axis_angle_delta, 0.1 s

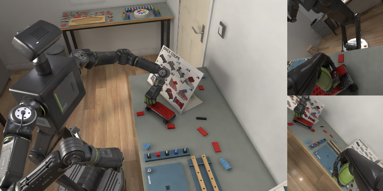R 443 -266 323, 0 0 -100, 77 64 0, 0, tips 17 41 106, 20 50 107, 6 44 64, -10 43 57, -22 42 52. L 411 345 64, 2 -2 -100, 53 85 -1, 0, tips 18 -36 106, 18 -58 108, 6 -43 74, -10 -40 66, -21 -39 59. Base. Camera 707 -621 1061, -25 69 -68, 96 29 -5

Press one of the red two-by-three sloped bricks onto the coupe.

right rotation: 1.00 0.04 -0.01 0.1; gripper: 0.0; thumb: 0.4 2.0 -1.5; index: 0.4 -1.8 -1.5; middle: 0.0 0.0 0.0; ring: 0.0 0.0 0.0; little: 0.0 0.0 0.0
left position: 0.4 -0.2 -0.2; rotation: 0.84 -0.54 0.00 1.0; thumb: 0.0 0.0 0.0; index: 0.0 0.0 0.0; middle: 0.0 0.0 0.0; ring: 0.0 0.0 0.0; little: -0.1 0.0 0.0
base: 0.0 0.0 0.0
